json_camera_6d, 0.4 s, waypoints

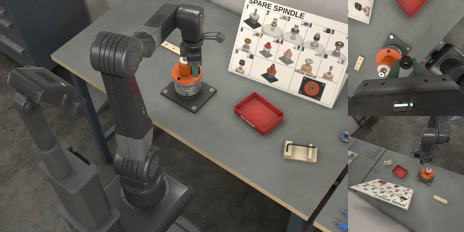R 73 -159 1579, 8 62 78, 1 79 -62, 33. Base. Camera 1349, -9 -62 -78
{"arm": {"position": [0.073, -0.159, 1.579], "rotation": [0.996, -0.060, -0.061, 0.009, 0.786, -0.618], "gripper": 0.033}, "base": [0.000, 0.000, 0.000]}

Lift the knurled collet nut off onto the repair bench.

{"arm": {"position": [0.091, -0.105, 1.592], "rotation": [0.709, 0.517, -0.480, -0.701, 0.593, -0.397], "gripper": 0.001}, "base": [0.000, 0.000, 0.000]}
